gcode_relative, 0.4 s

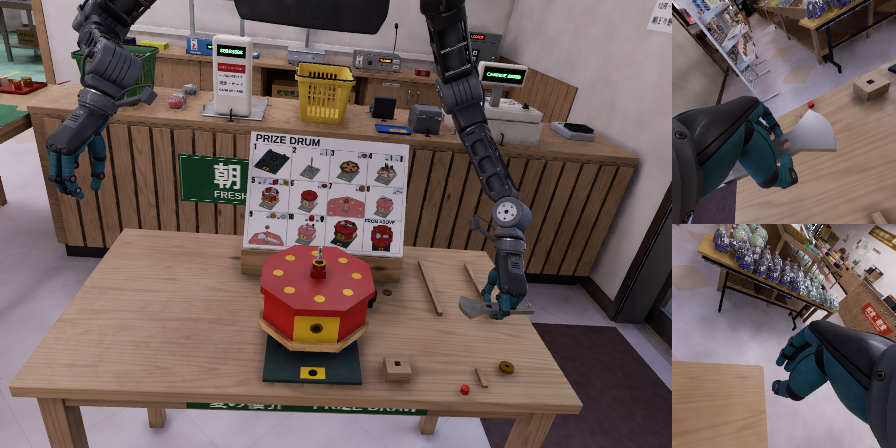R 387 -341 1142, 0 0 -100, 92 -38 0, 22, tips 15 29 124, 24 66 126, 7 65 125, -10 41 66. L 274 479 897, 2 -14 -99, -99 -16 0, 16, tips 17 -25 107, 18 -67 108, 6 -45 63, -10 -43 56. Base. Camera 1110 122 1516, -88 -1 -47, -7 99 10

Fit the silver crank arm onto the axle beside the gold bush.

T2 G91 G1 X0.7 Y-17.2 Z50.6 A0.2 B0.1 C-0.5 S1.3
